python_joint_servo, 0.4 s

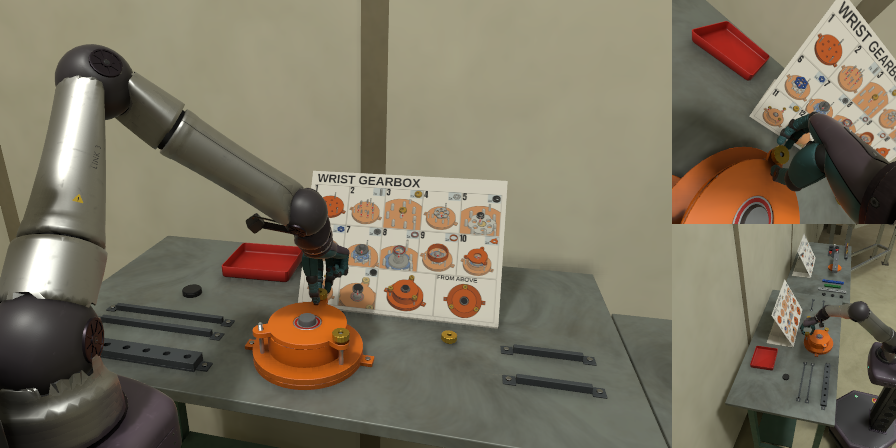R joints -19 47 -54 107 -82 -44 85, 560 -133 88, 0 0 -100, 100 4 0, 33, tips 15 23 124, 24 70 125, 6 71 125, -9 40 63, -21 39 58. Torso joints 715. Base. Camera -298 -445 586, 89 29 -36, 30 -95 -1
arm.servo_j([-0.337, 0.819, -0.945, 1.871, -1.438, -0.763, 1.484])
arm.gripper.move(0.033)
arm.move_thumb(0.015, 0.023, 0.124)
arm.move_index(0.024, 0.070, 0.125)
arm.move_middle(0.006, 0.071, 0.125)
arm.move_ring(-0.009, 0.040, 0.063)
arm.move_little(-0.021, 0.039, 0.058)
torso.move(0.715)
base.move(0.000, 0.000, 0.000)

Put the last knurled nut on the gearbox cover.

arm.servo_j([-0.261, 0.830, -0.972, 1.797, -1.512, -0.851, 1.497])
arm.gripper.move(0.038)
arm.move_thumb(0.015, 0.020, 0.124)
arm.move_index(0.024, 0.073, 0.125)
arm.move_middle(0.006, 0.073, 0.125)
arm.move_ring(-0.010, 0.040, 0.066)
arm.move_little(-0.021, 0.039, 0.059)
torso.move(0.716)
